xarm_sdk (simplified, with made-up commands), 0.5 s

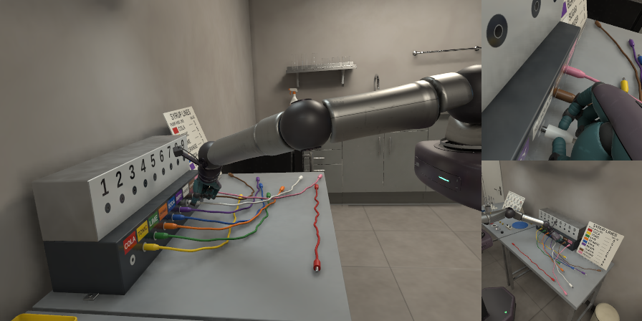R 720 -319 50, 43 -5 -90, -12 -99 0, 4, tips 17 32 108, 18 56 110, 7 45 62, -10 43 55, -22 41 51. Base. Camera 486 750 416, 7 -97 -21, -100 -6 -7
arm.set_servo_cartesian([720.2, -318.8, 49.6, -180.0, -25.6, -7.0])
arm.set_gripper_position(34)
arm.move_thumb(17.3, 31.6, 107.9)
arm.move_index(18.2, 56.1, 110.1)
arm.move_middle(6.6, 44.8, 62.2)
arm.move_ring(-9.9, 43.2, 55.4)
arm.move_little(-21.7, 41.5, 51.0)
base.move(0.0, 0.0, 0.0)

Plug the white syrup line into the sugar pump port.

arm.set_servo_cartesian([736.5, -320.7, 51.3, -180.0, -27.4, -12.8])
arm.set_gripper_position(0)
arm.move_thumb(18.4, 46.6, 97.9)
arm.move_index(23.3, 35.1, 94.0)
arm.move_middle(6.5, 44.9, 62.6)
arm.move_ring(-10.0, 43.0, 55.6)
arm.move_little(-21.2, 41.4, 51.2)
base.move(0.1, -0.1, 0.0)
